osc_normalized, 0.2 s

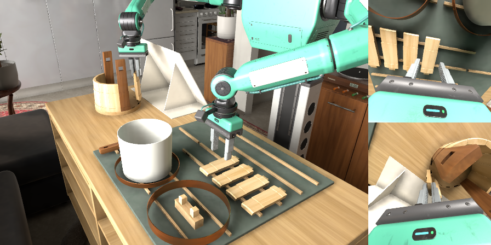R 526 -391 159, -2 2 -100, 66 -75 -3, 10. L 603 170 74, 0 -1 -100, -15 -99 1, 51. Base. Camera 1166 650 541, -59 -67 -45, -75 66 0

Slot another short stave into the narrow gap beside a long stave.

[0.003, -0.001, -0.021, -0.003, -0.008, -0.003, 0.99, 0.004, 0.003, -0.039, 0.000, 0.000, 0.000, 0.07, 0.000, 0.000, 0.000]
